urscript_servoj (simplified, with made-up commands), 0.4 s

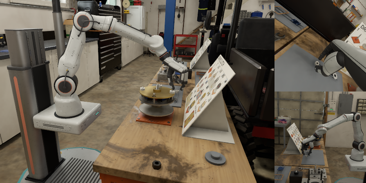R joints -25 13 99 -39 41 34, 667 240 39, 3 0 -100, 100 0 3, 15, tips 21 40 177, 21 92 178, 9 62 106, -14 57 94, -30 56 85. Torso joints 317. Base. Camera 718 -954 419, -23 91 -33, 97 25 1
servoj([-0.4417, 0.2310, 1.7312, -0.6783, 0.7082, 0.5892])
rq_move(226)
set_thumb([0.021, 0.040, 0.177])
set_index([0.021, 0.092, 0.178])
set_middle([0.009, 0.062, 0.106])
set_ring([-0.014, 0.057, 0.094])
set_little([-0.030, 0.056, 0.085])
set_torso([0.317])
set_base([0.000, 0.000, 0.0000])

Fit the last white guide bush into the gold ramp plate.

servoj([-0.4426, 0.2410, 1.7501, -0.6919, 0.6787, 0.6245])
rq_move(225)
set_middle([0.009, 0.062, 0.105])
set_base([0.000, 0.000, -0.0001])
